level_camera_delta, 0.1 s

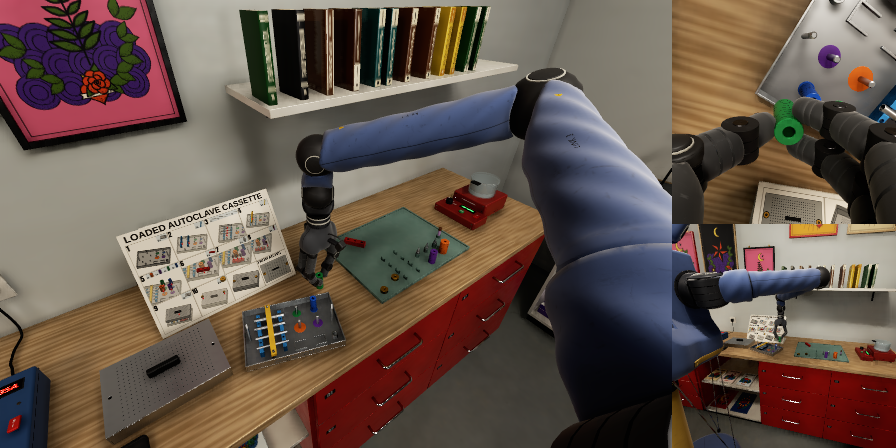R -48 628 622, -2 100 -3, -69 -3 -72, 9, tips 0 -17 176, 15 15 178, -15 13 178. Base. Camera 755, 0 59 81, 100 0 0

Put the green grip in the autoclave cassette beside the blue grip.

R456507472500499500491t500511496i500489496m500493497 B500500500
